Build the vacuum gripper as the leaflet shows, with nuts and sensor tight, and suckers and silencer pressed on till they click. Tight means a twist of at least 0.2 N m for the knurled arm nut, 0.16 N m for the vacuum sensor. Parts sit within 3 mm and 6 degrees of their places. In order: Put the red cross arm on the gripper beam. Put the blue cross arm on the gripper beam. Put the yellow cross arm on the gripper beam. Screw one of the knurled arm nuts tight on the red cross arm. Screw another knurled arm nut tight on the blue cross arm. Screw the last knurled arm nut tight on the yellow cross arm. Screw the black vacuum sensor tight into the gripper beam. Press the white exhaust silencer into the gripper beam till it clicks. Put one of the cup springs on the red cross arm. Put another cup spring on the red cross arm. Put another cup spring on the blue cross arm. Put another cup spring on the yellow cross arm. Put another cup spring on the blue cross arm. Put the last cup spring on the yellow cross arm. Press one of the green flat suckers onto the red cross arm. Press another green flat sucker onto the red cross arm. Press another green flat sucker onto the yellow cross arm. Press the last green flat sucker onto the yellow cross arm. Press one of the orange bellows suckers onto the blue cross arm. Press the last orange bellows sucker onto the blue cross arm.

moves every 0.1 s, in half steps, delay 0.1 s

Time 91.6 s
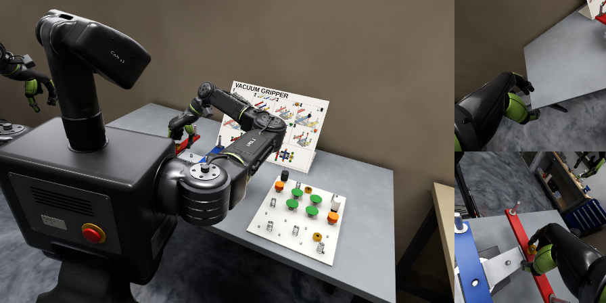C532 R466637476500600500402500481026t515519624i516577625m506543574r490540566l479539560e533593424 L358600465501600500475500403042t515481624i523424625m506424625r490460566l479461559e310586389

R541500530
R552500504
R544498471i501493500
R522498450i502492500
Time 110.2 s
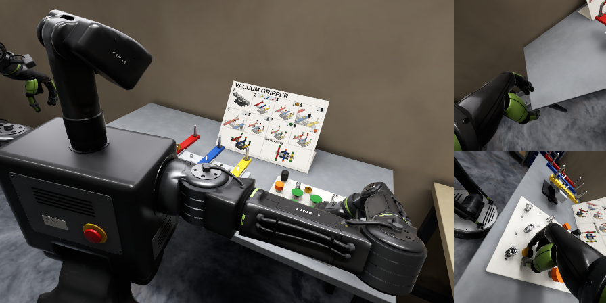C532 R578661395500600500418500557011t515528625i515565626m506543574r490540566l479539559e568590322 L359599465500600500475500403042t515481624i523424625m506424625r490460566l479461559e310586389

Rt501511497i502488496m500500497r500500497l501500497
Rt501513497m500500497
Rt501513497i501488497m500500497r500500497l501501497
R500488500m500500497r500500497l501501497
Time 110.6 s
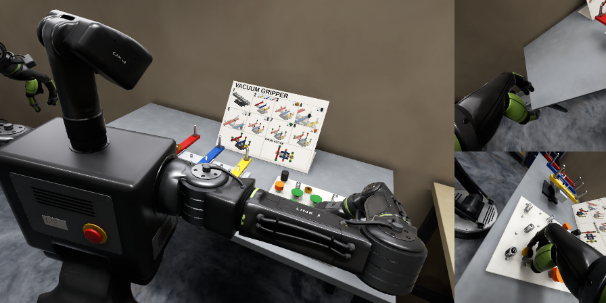C532 R578662395500600500418500557010t515528624i516563625m506544571r490540563l479539556e568590322 L359599465500600500475500403042t515481624i523424625m506424625r490460566l479461559e310586389

R500474500m500500497
R499458501i502488496m500500497r500500497l500500498
R493446507
R472440523500494500500m500500497r500501497l500500498
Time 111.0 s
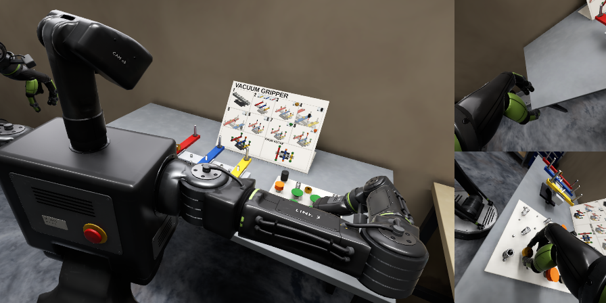C532 R577654395500600500418500557010t515528624i515563625m506544567r490540559l479540554e567590320 L359599465500600500475500403042t515481624i523424625m506424625r490460566l479461559e310586389

R450440540500488500500
R431452552500482500500m500500497r500501498l500501498
R421466559500480500500
R416474563499478501500
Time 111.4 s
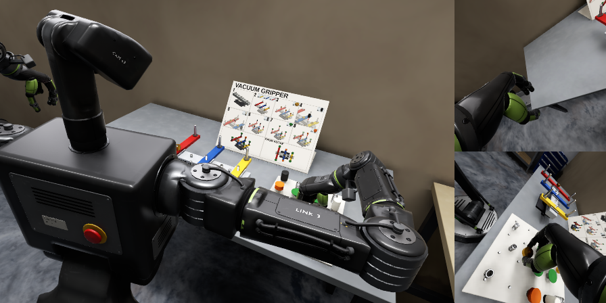C532 R564643405501600501412500547010t515528624i515563625m506544564r490541557l479541552e569590326 L359599465500600500475500403042t515481624i523424625m506424625r490460566l479461559e310586389

R418474564499478501500m500501499r499501499l500501499
R418474561500478500500
R419474560501480501500
R419474560501480501500e512494578
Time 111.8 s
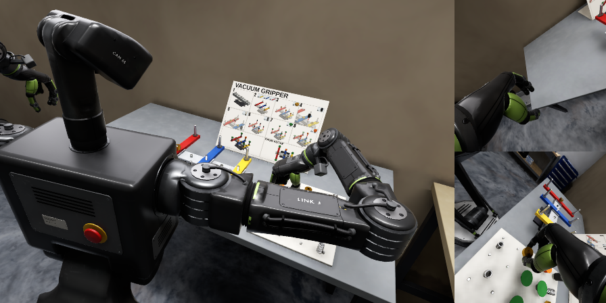C532 R546638419500600500405500532011t515528624i515563625m506545563r490542556l478541551e573590341 L359599465500600500475500403042t515481624i523424625m506424625r490460566l479461559e310586389

R419474560501480501500e509488587 Le502490493
R419472560501480501500e503488592
R419474560500480500500e497488595
R417476560500478500500 Le500508506
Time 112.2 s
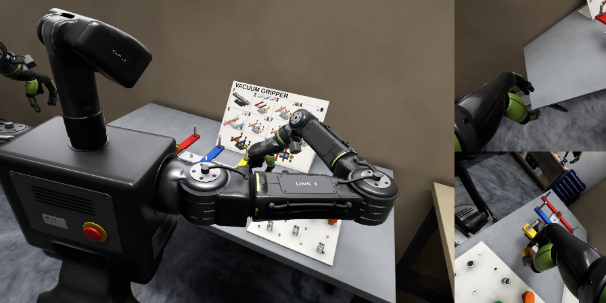C532 R529633432500600500401500517011t515528624i515563625m506545563r490542556l478542551e574588361 L359599465500600500475500403042t515481624i523424625m506424625r490460566l479461559e310584388

R418478558500478500500
R419478560501480501500
R419478560501480501500e469486596
R418480558501480501500e459486600
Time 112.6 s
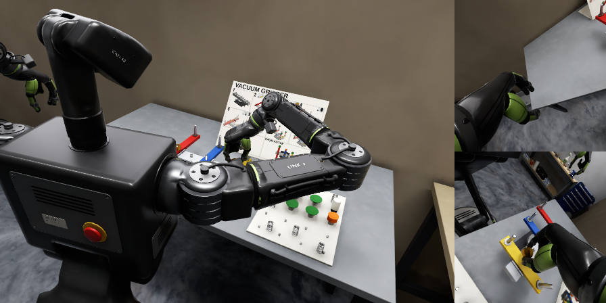C532 R511628445500600500400500501011t515528624i515563625m506545563r490542556l478542551e569585383 L359599466500600500475500403042t515481624i523424625m506424625r490460566l479461559e310585389

R421480559503478500500e452488595
R427486553503478500500e446490590
R438492545500480500500e448492574
R455500533500488500500
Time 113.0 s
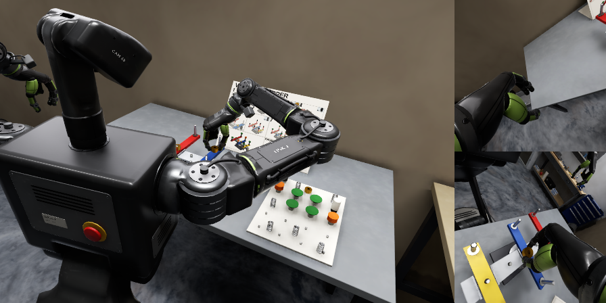C532 R495626458500600500401500485011t515528624i515563625m506545563r490542556l478542551e558583403 L359600466500600500475500403042t515481624i523424625m506424625r490460566l479461559e310585389

R471506521
R488516508
R497524500
R502518496501500501500
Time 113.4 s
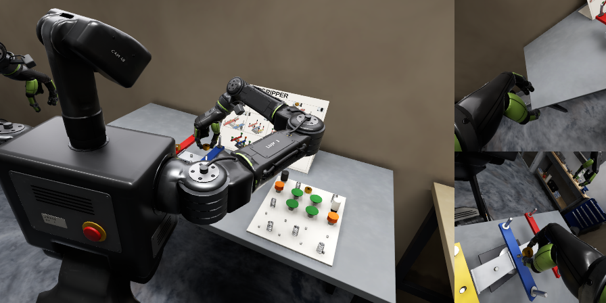C532 R491629461500600500401500483011t515528624i515563625m506545563r490542556l478542551e554585407 L359600466500600500475500403042t515481624i523424625m506424625r490460566l479461559e310585389

hold
hold
hold
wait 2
R503496494
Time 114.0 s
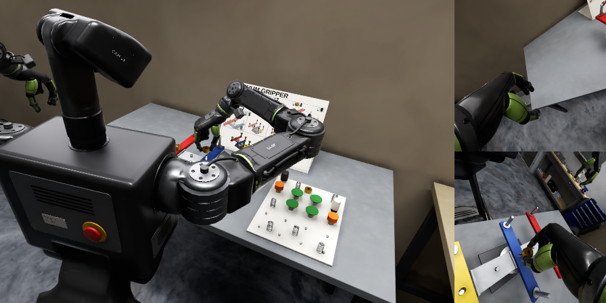C532 R491630461500600500401500483011t515528624i515563625m506545563r490542556l478542551e555586406 L359600466500600500475500403042t515481624i523424625m506424625r490460566l479461559e310585389

hold
R503498494
hold
hold
